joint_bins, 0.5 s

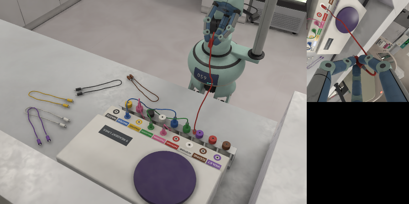R joints -25 15 53 -25 65 23, 615 168 548, 73 -6 -68, 69 7 72, 9, tips 0 -13 146, 12 3 149, -12 3 149. Torso joints 298. Base. Camera 1360 392 1027, -62 -35 -70, -50 86 1

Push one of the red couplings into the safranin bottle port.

128 128 128 128 128 128 1 128 128 128 128 128 128 128 128 128 128 128 128 128
